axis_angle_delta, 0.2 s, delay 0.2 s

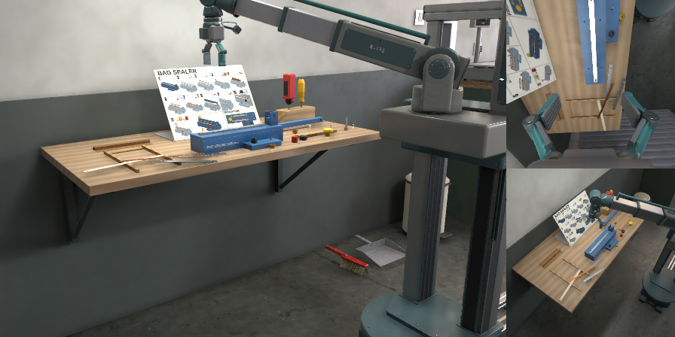R 449 -615 1113, 0 0 -100, 4 100 0, 96. Base. Camera 1324 870 1227, -55 -79 -27, -82 57 -1

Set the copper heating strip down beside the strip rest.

position: 0.0 0.0 0.0; rotation: 0.00 0.00 -1.00 48.6
base: 0.0 0.0 0.0
